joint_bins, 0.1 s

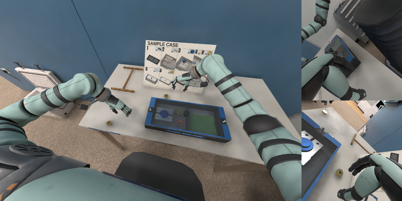R joints 61 25 -34 75 103 -94 -10, 545 -32 966, -1 0 -100, 15 99 0, 45, tips 12 10 105, 18 68 105, 3 68 105. L joints 16 73 -16 130 122 -82 -21, 315 231 959, 1 0 -100, -2 100 0, 47, tips 13 -9 104, 18 -69 105, 4 -69 105. Torso joints 281. Base. Head 14 49. Camera 113 21 1400, 57 16 -80, 25 -97 -2

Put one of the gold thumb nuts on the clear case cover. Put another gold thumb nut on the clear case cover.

132 120 126 119 124 131 125 145 128 128 128 128 128 128 128 128 128 113 133 140 124 137 125 113 147 128 128 128 128 128 128 128 128 128 128 128 128 128 128 128
